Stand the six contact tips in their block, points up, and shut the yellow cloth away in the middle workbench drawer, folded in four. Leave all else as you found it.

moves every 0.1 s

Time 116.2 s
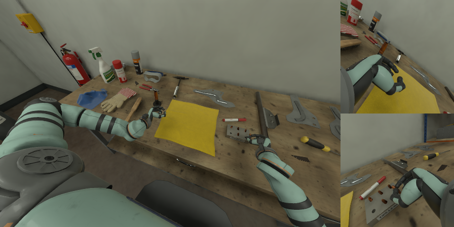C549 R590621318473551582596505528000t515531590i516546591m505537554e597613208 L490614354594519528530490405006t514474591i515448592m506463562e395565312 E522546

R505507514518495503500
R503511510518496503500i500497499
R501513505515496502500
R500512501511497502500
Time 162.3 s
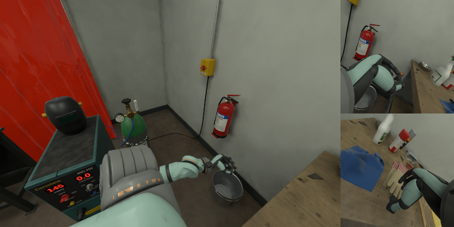C534 R603607211500600501598500519026t513513591i513565591m505537563e576601142 L563622320585526453452501412000t515470591i516455591m506463560e443621307 E566532

B501493511
hold
B500497501
B500493500
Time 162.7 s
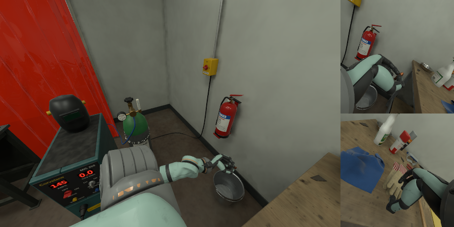C534 R603606210500600500598500519026t513513591i513565591m505537563e578601141 L563622319585525453452501412000t515470591i516455591m506463560e443621305 E566532

B500489499
B500484499
B500479500
B500475500
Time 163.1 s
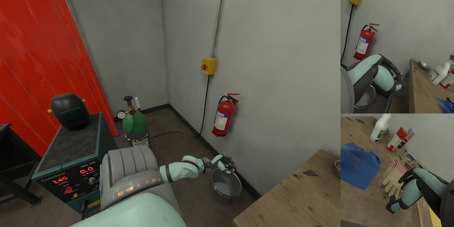C534 R603606210500600500598500519026t513513591i513565591m505537563e577601142 L563622319585525453452501412000t515470591i516455591m506463560e443621306 E566532

B500470500
B501466500
B501462499
B500458499
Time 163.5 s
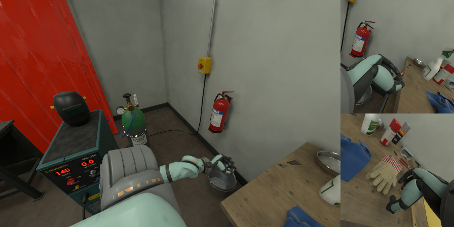C534 R603606210500600500598500519026t513513591i513565591m505537563e577601143 L563622319585525453452501412000t515470591i516455591m506463560e442621306 E566532

B500455500
B500451500
B500447499
B500444499
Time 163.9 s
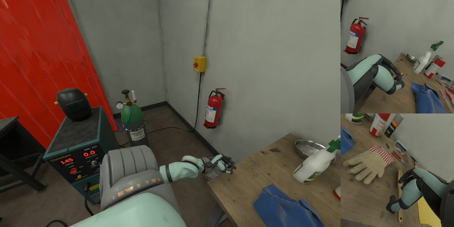C534 R603606210500600500598500519026t513513591i513565591m505537563e577601144 L563622319585525453452501412000t515470591i516455591m506463560e442621307 E566532

B500441500
B500439500
B500437499
B500434499
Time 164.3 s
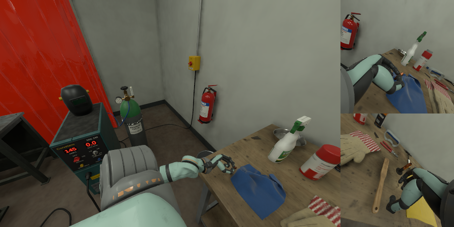C534 R603606210500600500598500519026t513513591i513565591m505537563e576601145 L563622320585525453452501412000t515470591i516455591m506463560e442621308 E566532

B501432500
B501430500
B500429499
B500429499
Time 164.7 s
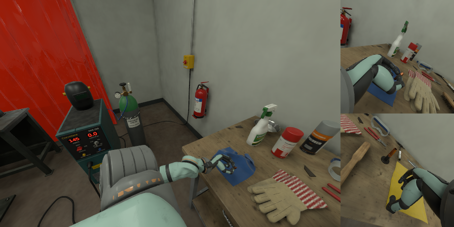C534 R603606210500600500598500519026t513513591i513565591m505537563e576601145 L563622320585525453452501412000t515470591i516455591m506463560e441621309 E566532

B500428499
B500427499
B500427500
B500427500
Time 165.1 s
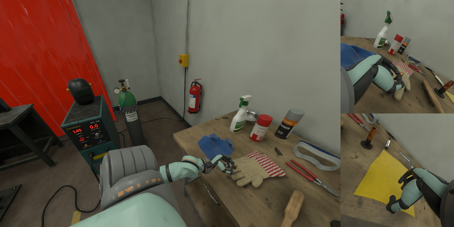C534 R603606210500600500598500519026t513513591i513565591m505537563e576601145 L563622320585525453452501412000t515470591i516455591m506463560e441621309 E566532

B501428499
B501429499
B500430499
B500431499
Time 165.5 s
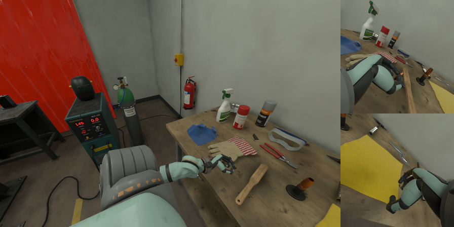C534 R603606210500600500598500519026t513513591i513565591m505537563e576601145 L563622320585525453452501412000t515470591i516455591m506463560e441621309 E566532

B500433500
B500434500
B500437499
B500439499
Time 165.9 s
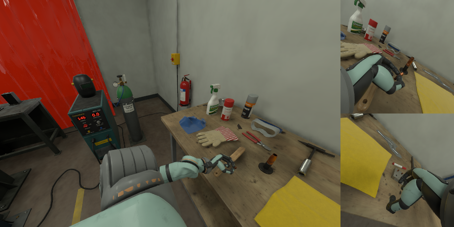C534 R603606211500600500598500519026t513513591i513565591m505537563e576601145 L563622320585525453452501412000t515470591i516455591m506463560e441621309 E566532

B501442500
B501445500
B500448499
B500451499
